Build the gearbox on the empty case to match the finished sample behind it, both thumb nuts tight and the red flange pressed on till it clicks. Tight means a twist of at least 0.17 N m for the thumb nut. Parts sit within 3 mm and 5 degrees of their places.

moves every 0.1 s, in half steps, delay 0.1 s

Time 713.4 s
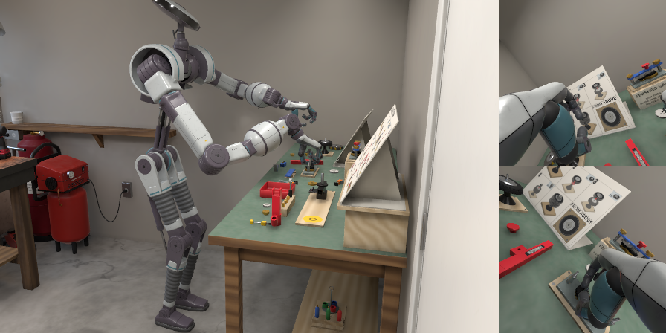C515 R577643808504600500599496510000t524543633i528572635m509556578e461620735 L580601864546589498411546503006t524461634i527423635m509446593e479563970

Ri500501500
Rt500499500
Rt500498500i500502500
Rt500497500i499504500m500499503
Rt500497500i499505500m500499505
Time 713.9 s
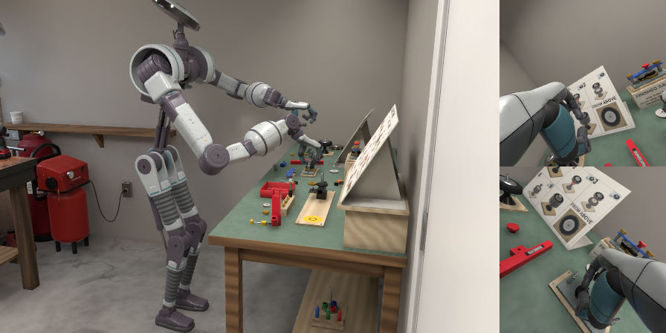C515 R577643808504600500599496510003t524542633i528573635m509556578e461620736 L580601864546589498411546503006t524461634i527423635m509446593e479563970

Rm500500507
Rm500500507
Rm500500507
Rm500499506
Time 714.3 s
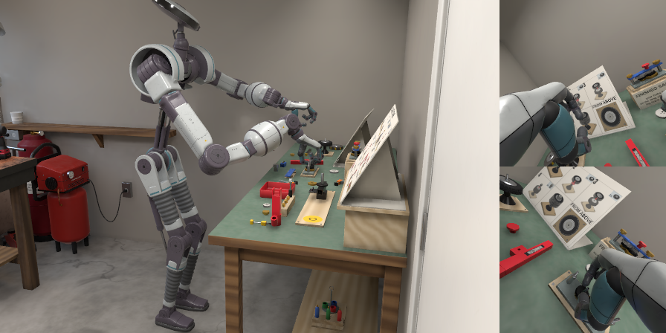C515 R577643808504600500599496510007t524539633i527578635m509555587e461620736 L580601864546589498411546503006t524461634i527423635m509446593e479563970

Rm500499504
R500502500m500499503
R500504500
R499494502
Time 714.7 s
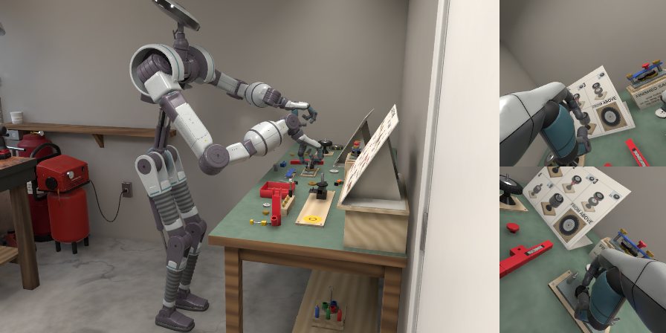C515 R577643808504600500599496510006t524539633i527578635m509554593e461620736 L580601864546589498411546503006t524461634i527423635m509446593e479563970

R499474502
R500452500
R501438498
R498434499t500501500i500499500 L506500487502506501500
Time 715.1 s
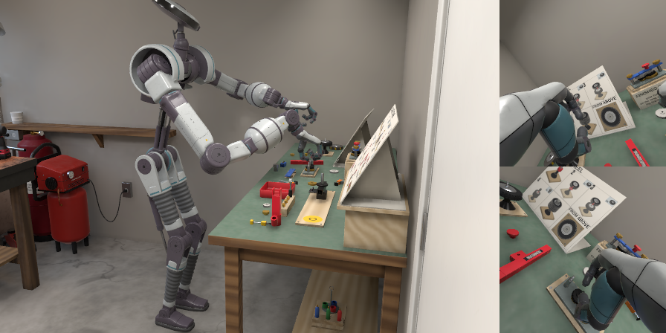C515 R577635808504600500599496510006t524539633i527578635m509554593e463618735 L580601864546589498411546503006t524461634i527423635m509446593e479563970

R498426499t500504499i500496499m500500498 L519500461505518504500
R489440476501506496500t500501500i500499500m499500500 L530500442506530508500
R471470437503516487500e458514453 L536498431508536509500
R454498408504524480500e420532434 L536498428508536509500
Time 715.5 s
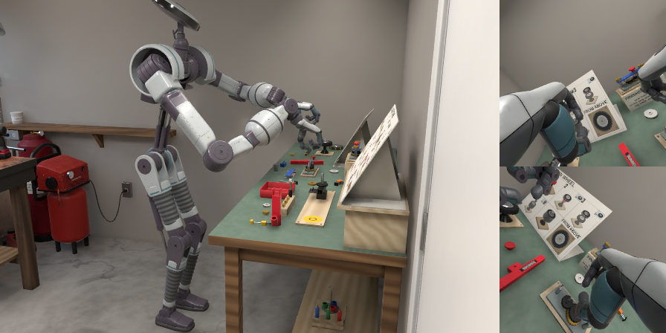C515 R576623805507600501599493508003t524541633i527576635m508554592e466616734 L584601856542591495411542517006t524461634i527423635m509446593e483566967

R446502396503526477500 L534496424506536508500
R446500396503526477500 L535494425506536508500
R446504399503524477500 L537498427506538505500
R449504398503524477500 L538504428506538502500
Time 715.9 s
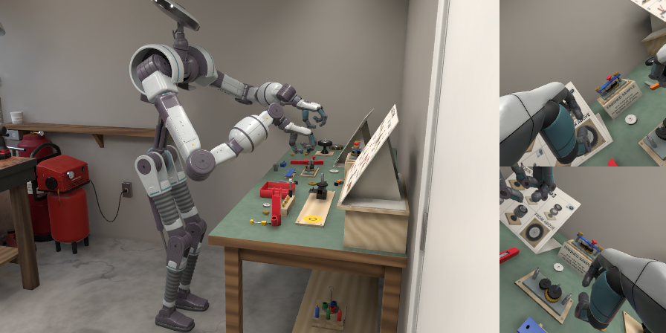C515 R566623784523597501597477489004t524541633i527576635m508554593e448622721 L591601841534594491416535542006t524461634i527423635m509446593e493570959

R449504398502526478500e396518451 L536510428507538498500
R447504397502526478500e397512455 L533518429507538495500
R447504397502526478500e395510461 L531528430505536494500
R449506398500526482500e399508469 L530538434505536497500
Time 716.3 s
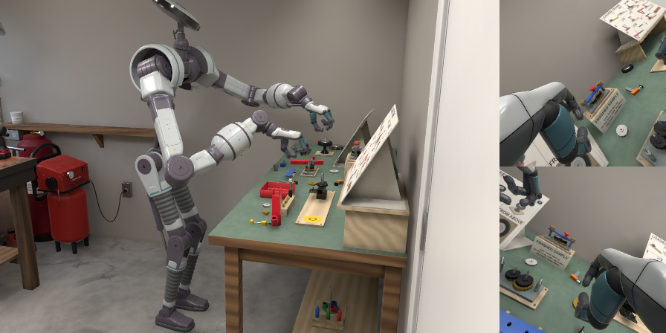C515 R556623764538593498589463472004t524540633i527576635m508554593e426626711 L598604826533594488431533565006t524461634i527423635m509446593e503572949

R450504400500526484500e409502472 L530548442508536499500
R453502399500526490500e421496474 L528556450509536502500
R453504399501526496500e432492475 L523566457511536506500
R454500398502526501500e447488477 L521566465511534509500
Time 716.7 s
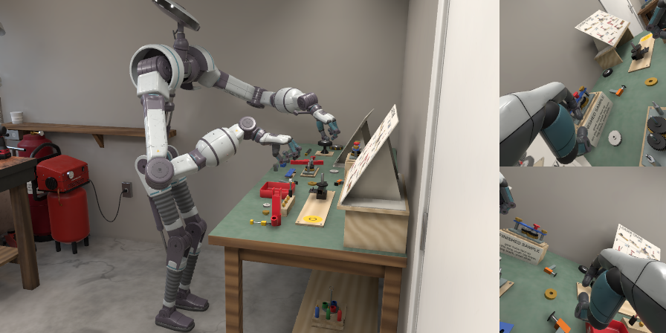C515 R546623743545589492578456456004t524540633i527576635m508554593e407627705 L603614814529595486450528582006t524461634i527423635m509446593e511573939

R453500399502526507500e456486474 L516572474513532513500
R454500398504526511500e468484473 L512572482513532516500
R457498398504528517500e480480471 L510568485514532517500
R457500398506528521500e488478470 L510566488513530519500
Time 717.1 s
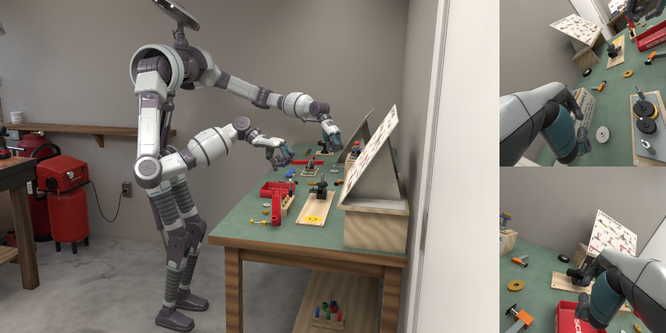C515 R536624721539591487571461442004t524540633i527576635m508554593e397624699 L606628809517598489468516593006t524461634i527423635m509446593e519573929

R458500396509526520500e493478471 L507566488513530519500
R457508398511526522500e492480472 L506564492512526517500
R457512398511526522500e492480475 L504556495510518513500
R460518400509526520500e492482481 L503536497505510509500
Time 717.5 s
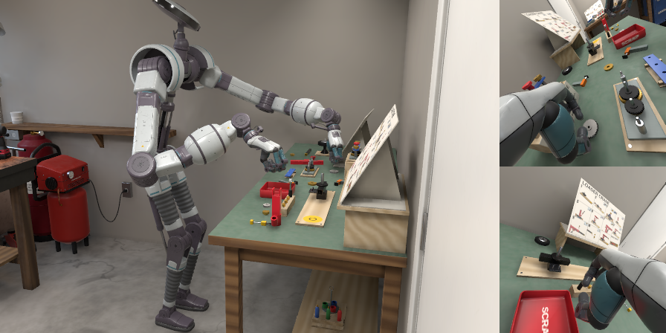C515 R527625701523596488564475427004t524540633i527576635m508554593e394620693 L607642807503600495486506599006t524461634i527423635m509446593e525577915

R461536406510526519500e490488487 L498522499
R467558421512526520500e494498498
R475574438512526517500e502506507
R486576460509522515500
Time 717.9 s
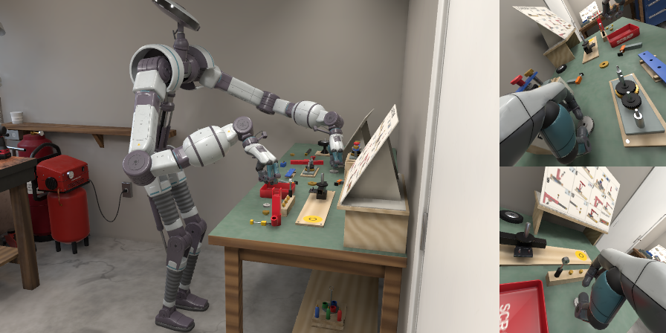C515 R519636682507600494550492414004t524540633i527576635m508554593e392617691 L607645807500600496489504599006t524461634i527423635m509446593e526578910

R492572481504514511500
R498546493502506504500 L502500501
R498522499
hold
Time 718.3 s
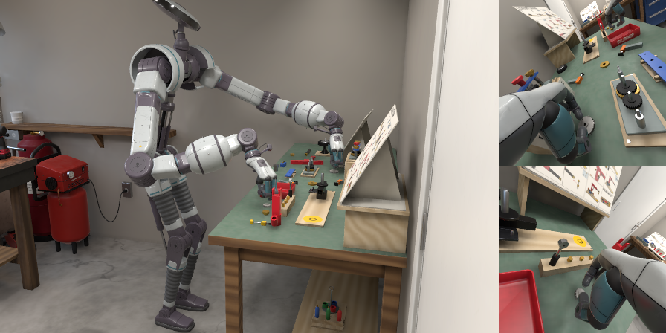C515 R517646679502600497544496410004t524540633i527576635m508554593e392620694 L607646807500600496489504599006t524461634i527423635m509446593e526578910

R500500500499500502500
hold
R502500501
hold
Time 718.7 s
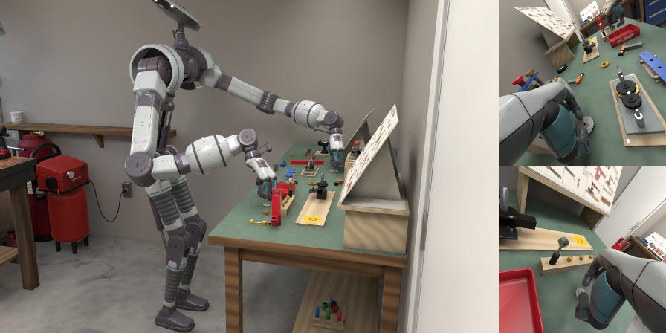C515 R517646679501600497544496410004t524540633i527576635m508554593e392620694 L607646807500600496489504599006t524461634i527423635m509446593e526578910

hold
hold
L498504496
L498508493
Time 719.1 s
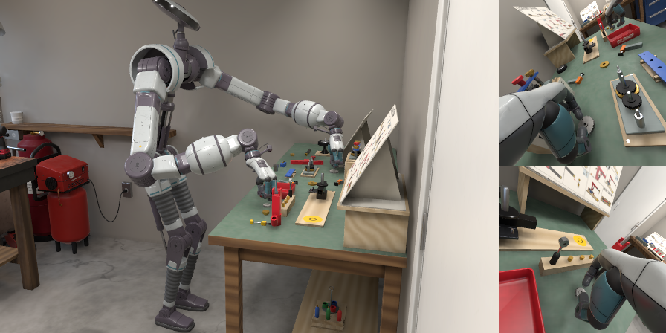C515 R517646679501600497544496410004t524540633i527576635m508554593e392620694 L607646807500600496489504599006t524461634i527423635m509446593e526578910

L498510493501500498500
L498510496
L497510497
L498512499
